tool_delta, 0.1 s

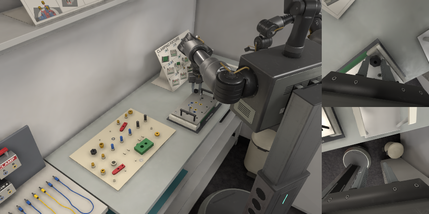R 563 843 1348, 0 100 0, 57 0 82, 44. L 224 973 1365, 0 100 0, 100 0 7, 31. Base. Camera 1043, 0 63 78, 100 0 0

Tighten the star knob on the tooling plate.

R500500500 L500501500500500455515 B500500500
